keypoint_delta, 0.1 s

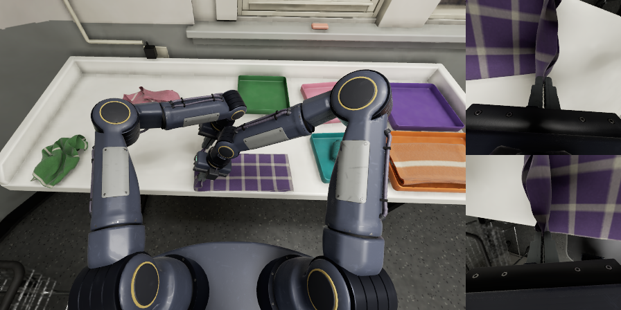R -105 672 356, -44 90 0, 90 44 2, 3. L -101 659 485, -45 89 0, -89 -45 -2, 2. Base. Head 0 56. Camera 746, 0 83 56, 100 0 0

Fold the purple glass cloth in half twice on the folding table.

R520503500493496499484493499 L522503500493496500484494500 B500500500 E500500
